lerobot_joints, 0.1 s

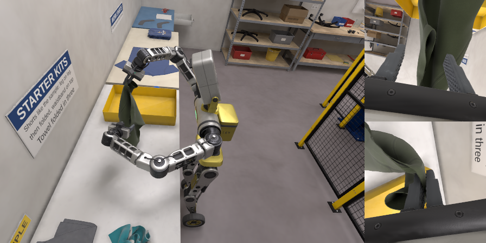R joints 137 25 -106 80 -75 85 143, 528 -121 1340, 52 -1 -85, 85 -2 52, 5. L joints 88 31 -85 66 -29 75 -80, 511 34 1154, -25 -88 -41, 96 -28 0, 60. Torso joints 484. Base. Camera 314 882 2010, -10 -72 -68, -99 4 11
{"right_j1.pos": 137.4, "right_j2.pos": 25.3, "right_j3.pos": -105.6, "right_j4.pos": 79.8, "right_j5.pos": -74.8, "right_j6.pos": 84.7, "right_j7.pos": 143.0, "right_grip.pos": 5, "left_j1.pos": 87.5, "left_j2.pos": 31.5, "left_j3.pos": -84.8, "left_j4.pos": 65.7, "left_j5.pos": -29.5, "left_j6.pos": 74.9, "left_j7.pos": -80.1, "left_grip.pos": 55, "t1.pos": 483.8, "forward.pos": 0.0, "left.pos": 0.0, "turn_left.pos": 0.0}

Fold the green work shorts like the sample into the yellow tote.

{"right_j1.pos": 137.4, "right_j2.pos": 25.4, "right_j3.pos": -105.6, "right_j4.pos": 79.9, "right_j5.pos": -74.8, "right_j6.pos": 84.7, "right_j7.pos": 143.0, "right_grip.pos": 6, "left_j1.pos": 87.6, "left_j2.pos": 31.3, "left_j3.pos": -84.9, "left_j4.pos": 65.4, "left_j5.pos": -29.5, "left_j6.pos": 75.0, "left_j7.pos": -80.0, "left_grip.pos": 55, "t1.pos": 483.9, "forward.pos": -0.1, "left.pos": 0.0, "turn_left.pos": 0.0}
